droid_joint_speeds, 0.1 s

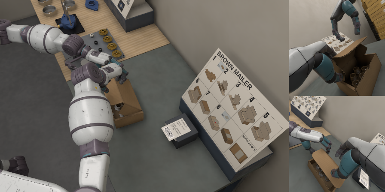R joints 114 46 -78 120 59 -71 59, 699 -34 230, 6 12 -99, 94 33 10, 52, tips 22 22 154, 30 94 155, 6 95 155. L joints 76 54 -56 114 67 -23 6, 746 76 142, 36 -50 -79, -56 57 -61, 53, tips 22 -21 153, 31 -95 155, 6 -94 155. Torso joints 427. Base. Camera 487 -785 1201, 26 53 -81, 90 -44 0

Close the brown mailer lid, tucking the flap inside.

[0.07, -0.17, -0.09, -0.20, 0.22, -0.14, -0.01, 0.56, 0.000, 0.000, 0.000, 0.000, 0.000, 0.000, 0.000, 0.000, 0.000, 0.02, 0.02, 0.01, 0.01, 0.02, 0.00, 0.00, 0.58, 0.000, 0.000, 0.000, 0.000, 0.000, 0.000, 0.000, 0.000, 0.000, -0.010, 0.000, 0.000, 0.00]
